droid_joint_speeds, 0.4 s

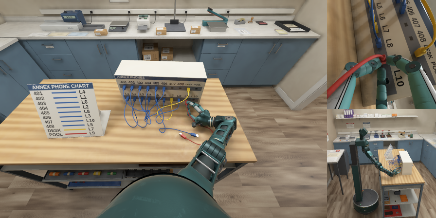R joints 41 45 36 63 -101 -60, 628 -156 60, 78 62 11, 34 -56 75, 12, tips 0 -9 152, 16 9 155, -14 8 152. Torso joints 649. Base. Head 0 50. Camera 107 0 639, 64 0 -77, 0 -100 0

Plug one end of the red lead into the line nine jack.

[-0.02, 0.07, -0.15, -0.01, 0.05, -0.07, 1.00, 0.000, 0.000, 0.000, 0.000, 0.000, 0.000, 0.000, 0.000, 0.000, 0.000, 0.000, 0.000, 0.000, 0.00, 0.00]
